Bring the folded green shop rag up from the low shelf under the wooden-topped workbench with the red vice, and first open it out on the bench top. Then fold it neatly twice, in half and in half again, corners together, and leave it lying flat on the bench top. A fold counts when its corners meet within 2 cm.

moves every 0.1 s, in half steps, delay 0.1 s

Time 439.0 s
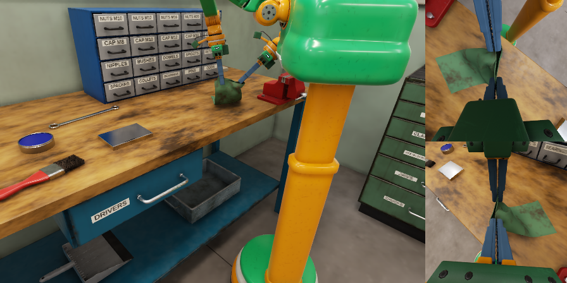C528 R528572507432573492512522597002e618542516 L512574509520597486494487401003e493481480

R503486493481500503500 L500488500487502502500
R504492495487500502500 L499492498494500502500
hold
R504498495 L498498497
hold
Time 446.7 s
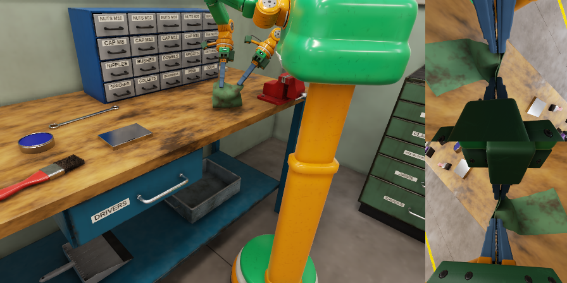C528 R528576506442574466510548587002e613527524 L511578508496590457497457410003e496489501

R505502478504498499500 L501502483507502500500
R504500488 L501500490
hold
L500500500
hold
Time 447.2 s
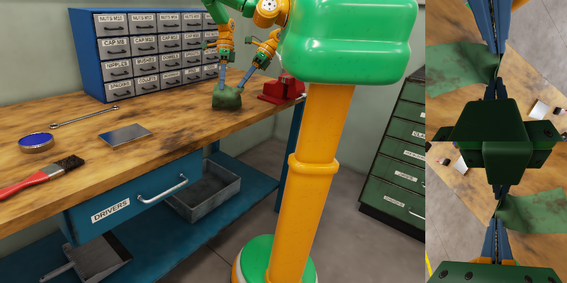C528 R528576502443576469510544589002e613526524 L511578504496593462495462408003e493489495

hold
R503500501 L498500501499498503500
R504500507496500501500 L499500506497498502500
R505502516492500503500 L500500514492498503500
R505502523489498502500 L502502521491496504500
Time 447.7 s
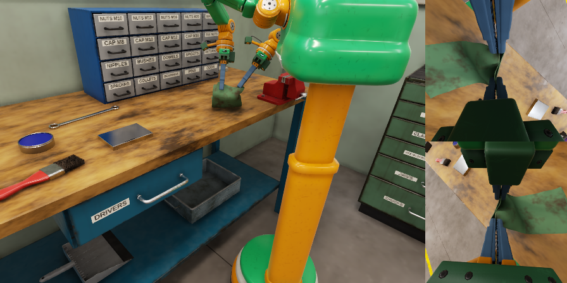C528 R528576502443576468510545589002e613527524 L511578505496592461495460408003e494489497

R506502527489498502500 L501502523489496505500
R506502527489500502500 L501502523489496505500
R505502526491500501500 L501502523489498502500
R505500526492500503500 L501500523489498502500
R505498526492498503500 L501500523491496504500
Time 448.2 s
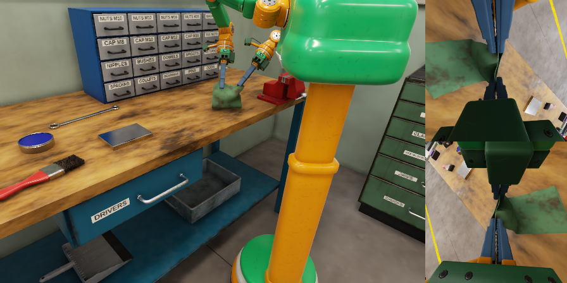C528 R529577510442571461509554584002e613529523 L512579511495586450499450414003e500492508

R507500524492498503500 L503502522492496503500
R505500518 L504502517494498502500
R502498511498500501500 L501500509
R504498502
R503498498498500501500 L502498499
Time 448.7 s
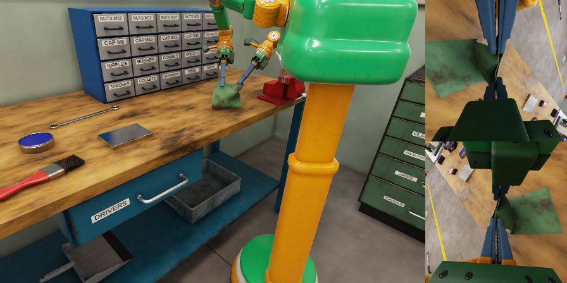C528 R529577516441568457508558581002e611530522 L512579516496582443501443418003e504495514

hold
hold
L502500499498500501500
hold
hold
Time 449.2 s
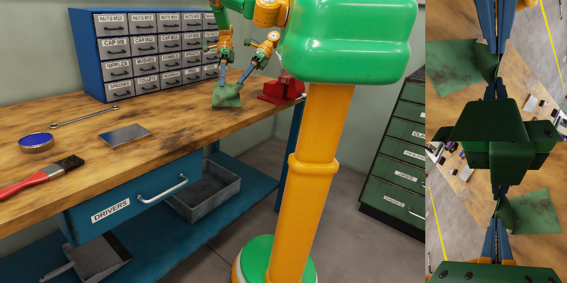C528 R529577516441568456508559581002e611530522 L512579516495582443501443418003e505495515

R503498501502500499500 L500498500503500501500
R503498505504502499500 L501498504507498500500
R503500512507504500500 L500500512513498501500
R503500519508506502500 L502500518517498501500
R504500524510508501500 L502500521519498500500
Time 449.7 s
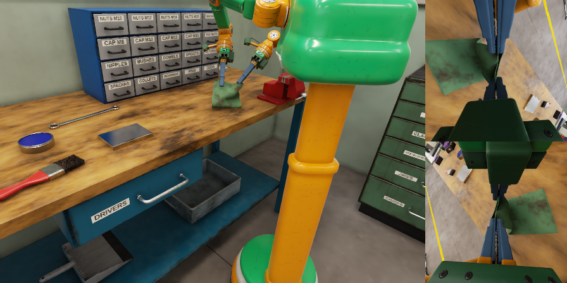C528 R529577518441569459509556582002e611529522 L512579518496585447502447415003e504494513

R502502525512508500500 L503502522519496497500
R501508523514508500500 L501506523521498498500
R500510526516508499500 L501510523522498500500
R502510525516508499500 L503512522522500500500
R503512522519508500500 L503512522521500498500
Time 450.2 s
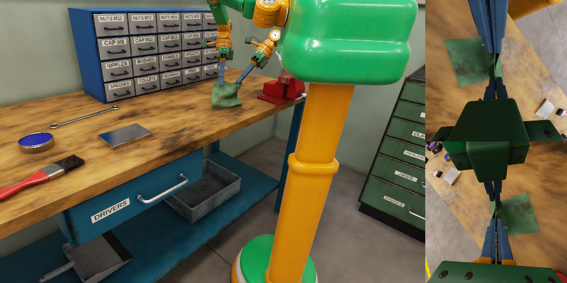C528 R528579526438573472515546587002e612528523 L512581525498593463503464407003e501492509

R503516522519508500500 L501514523521500498500
R502518525519508500500 L501518523521500498500
R502522525521508498500 L501522523518500498500
R504524524519506497500 L502524521518498498500
R503526522519506497500 L502526521516500499500
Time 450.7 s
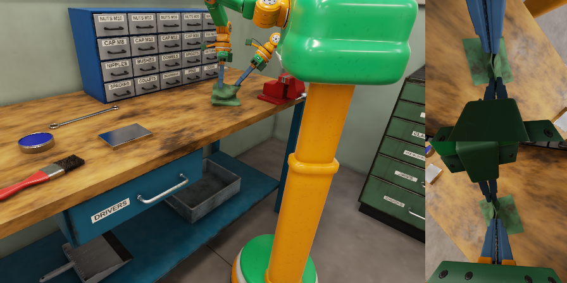C528 R528584533437577489521531593002e614528524 L512585532499598480503480402003e499493507

R502526521519506497500 L502526518514500500500
R502526518518504498500 L501526516512500500500
R503526515513504498500 L502524513510500501500
R503520508511502498500 L502518511508500502500
R503512505508502497500 L502512506
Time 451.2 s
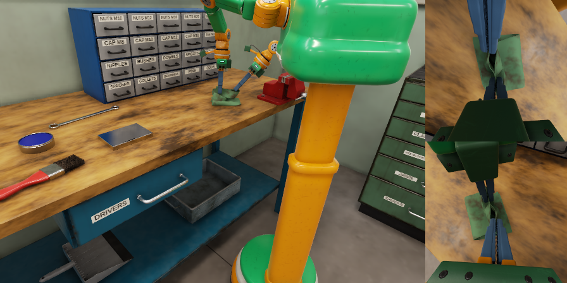C528 R528591538439579503525516595002e612529523 L512593537500600491503491400003e499496509

R503504501 L501506502504500499500
hold
hold
hold
hold
R503494493498500501500 L503494493497500499500
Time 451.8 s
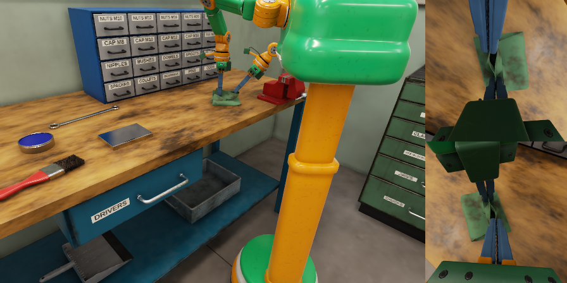C528 R528593539440580506526512596002e611530522 L511595538500600494503494400003e499497509

R504486488497500502500 L503486486496500501500
R504476481492498503500 L503476479493500500500
R502468474488496503500 L504468473490502499500
R502466470483494504500 L505466471486502500500
R504468469481494503500 L504468469481500500500
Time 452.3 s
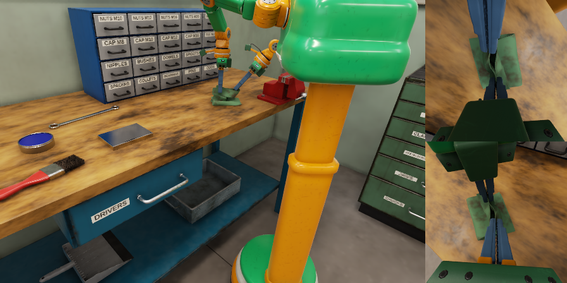C528 R528588536439579501525518595002e613528524 L512590535500599490503490401003e498495507

R504472469478494503500 L504470469478500500500
R502472467478494503500 L504472466479500502500
R503472465478492503500 L505474463479502502500
R504474459479490502500 L502476460479502502500
R504478455484490501500 L502478456481504503500
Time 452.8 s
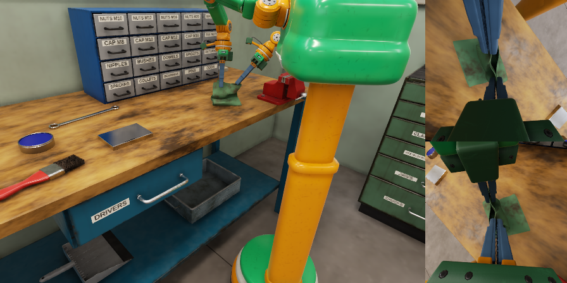C528 R528580528437576482519537591002e615527525 L512582526499596472502472404003e498492506

R503482450489488498500 L504482452482504502500
R505486449492490498500 L505486449488504500500
R505490449493492497500 L505490449493504500500e495490484
R505496449498494497500 L505496449496504501500
R505500449502496499500 L505500449497504499500
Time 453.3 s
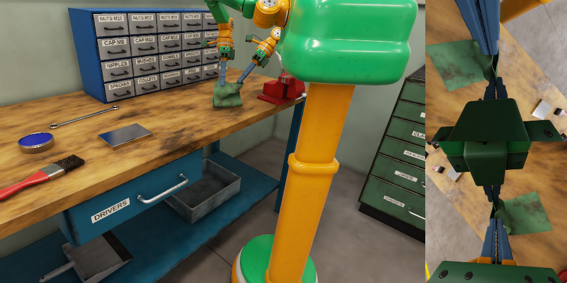C528 R529576516441575470512546588002e614526525 L512578514497592461499461408003e497490503

R504502452502496499500 L506502451502502499500
R505502456502496499500 L505504456502502499500
R502502467 L504502466502502499500
R503502479 L505502478
R504500488 L504500488
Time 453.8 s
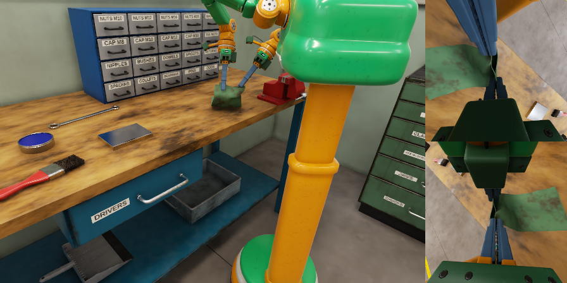C528 R529577505443576470510544589002e614526525 L513578503497593462497462407003e493489494

hold
hold
R501500497 L502500499
hold
L502500499
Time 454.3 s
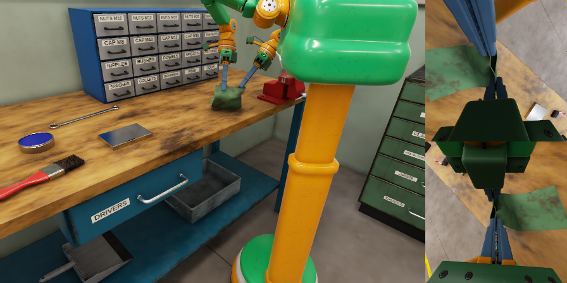C528 R529577504443576469510544589002e614526525 L513579502496593462497462408003e493489494

R501500502 L502500503497500499500
R502500506496500501500 L500500507496500501500
R500500514493500500500 L500502514492498503500
R499502520489500502500 L499504520489498502500
R498504523488500503500 L498504526487498502500
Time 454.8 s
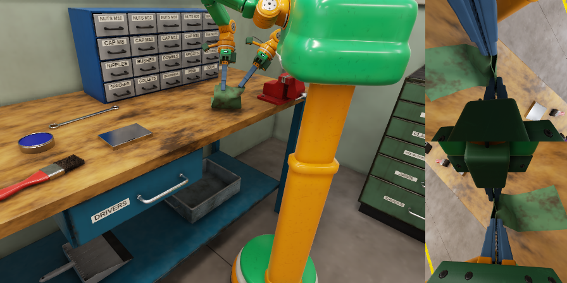C528 R529577505443575467510546588002e614527525 L512579504496591459497459409003e494490497

R499504524489500502500 L497504528487496502500
R499504524492500503500 L499504527489496502500
R499506524492502503500 L499506527492498503500
R499508524495502503500 L500508526
R500510526499504503500 L500512526501498502500
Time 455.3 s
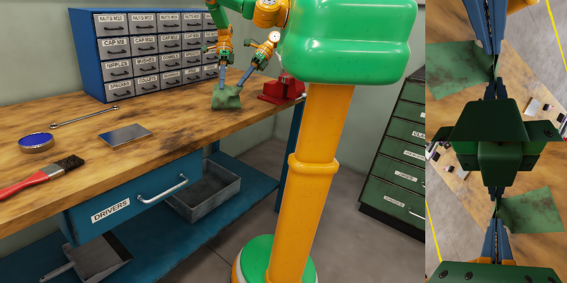C528 R528578513442570460509555583002e612530522 L512580512496585448500448415003e500493509

R500512526504506502500 L499514527507498500500
R501514523506506501500 L499514524512496500500
R501512516506504501500 L499512517512498500500
R501508509504504499500 L501508509509498499500
R502504503
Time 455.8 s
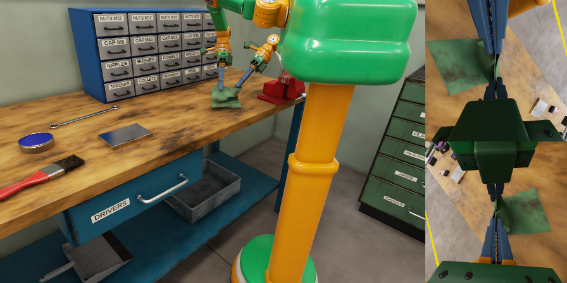C528 R528582520439570463511554584002e610531521 L511584519498588452502452412003e502496512

R503500501 L502500499
L502500499501500502500
hold
hold
hold
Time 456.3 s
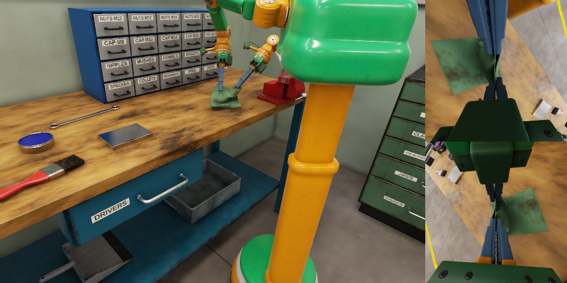C528 R527582520439571465512553584002e610531521 L511584519498589455502455411003e501496511

hold
hold
R504498495
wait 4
R503500501501502502500 L503500501
R503504505504502502500 L502502506502500499500
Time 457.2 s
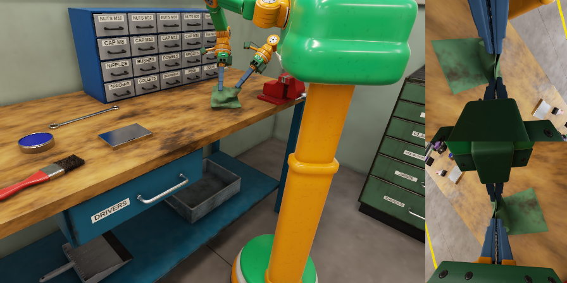C528 R528582520439571465513553584002e610531521 L511584519498589455502455411003e501496511

R502508511506504501500 L502506511504500499500
R501510516507506500500 L501510516504500499500
R503512519507506500500 L500512519506500498500e514500515
R504514521508508502500 L502514521509498499500e518496517
R503516522510508501500 L503514522510498501500e518498517
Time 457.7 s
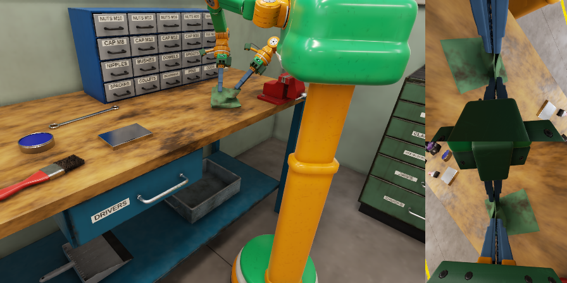C528 R528585525437572471516548586002e611531521 L511587524500591458502458409003e503497513

R503518519511508498500 L500514519510500501500e521496517
R502518518511506498500 L500514519510500501500e524494518
R501514516511506498500 L499514517511500502500e519496514
R502512511508506497500 L500510512510500501500e517494511
R503508508504504499500 L500506507507500500500e513496508
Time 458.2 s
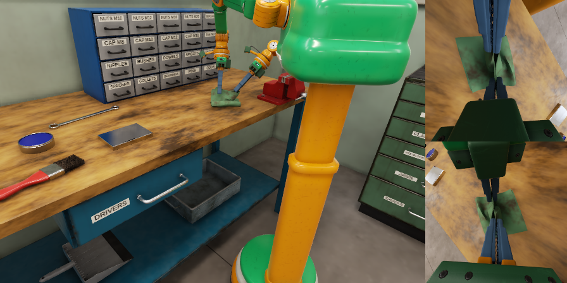C528 R527590530436575481521540589002e611532521 L511591529499594465503465406003e509495518

L502502503
hold
hold
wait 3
R503498498502500499510
R503498498502500499507
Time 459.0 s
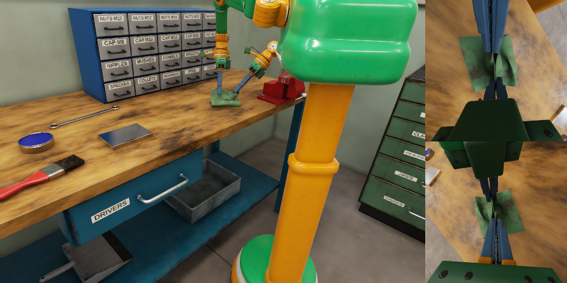C528 R527591531436575483522539589002e610532520 L511592530499594467503467406003e510495519

hold
R502500496
hold
hold
R503500498500500500506
R503502498
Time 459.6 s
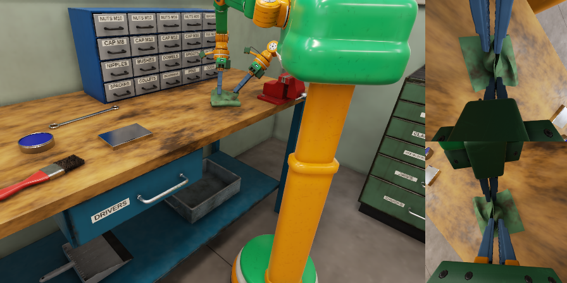C528 R527591531437576483523539589008e610532520 L511592530499594467503467406003e510495519

R504502495500500500503
R504502495
R503502498
hold
hold
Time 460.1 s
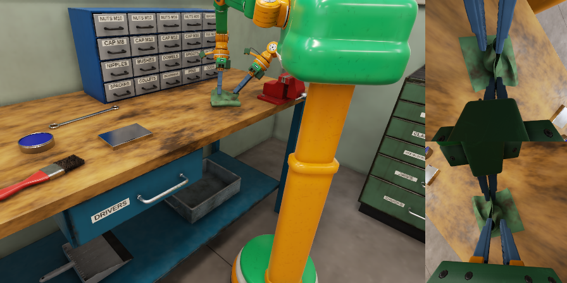C528 R527592532437576483523539589016e610532520 L511592530499594467503467406003e510495519

R508492497501500502506
R512484500503500501528
R516478499507500500500
R517474496512498497500
R514474493520492494500
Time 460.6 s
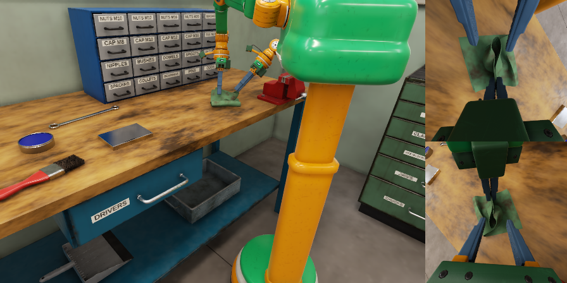C528 R529588532437576486522535591044e613531522 L511592530499594467503467406003e510495519

R511480488526488495500
R508486487521490496500
R506490491515494497500
R506494494509496499500
hold
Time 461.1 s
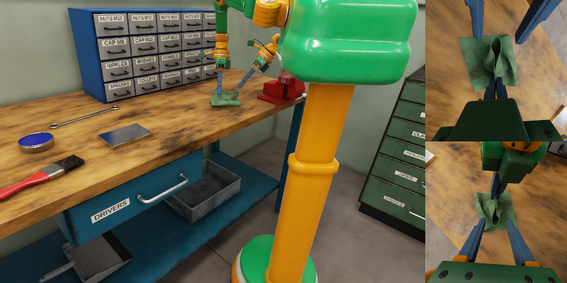C528 R531584530440580496517518597044e616525526 L511592530499594467503467406003e510495519

hold
hold
R502506499503496498503
R498516501507490496500
R496526501511486495500
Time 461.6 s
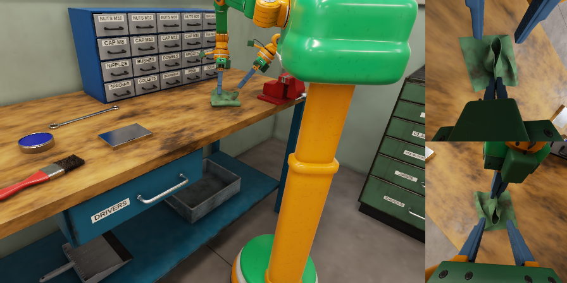C528 R531585530441581496514515598047e616525526 L511592530499594467503467406003e510495519

R496530501514486496500
R494532502512488497500
R493534500509492499500
R494532499507494500500
R496528498
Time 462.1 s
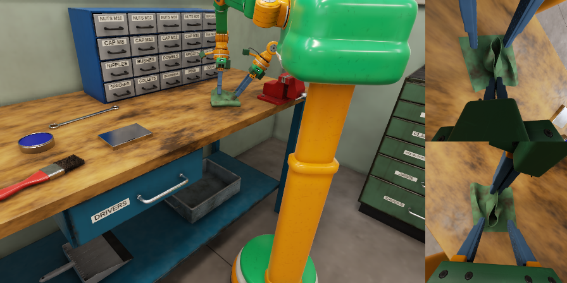C528 R529594531444583497504506600047e610528522 L511592530499594467503467406003e510495519

R499520498
R501510497
R502504499
hold
R502498496
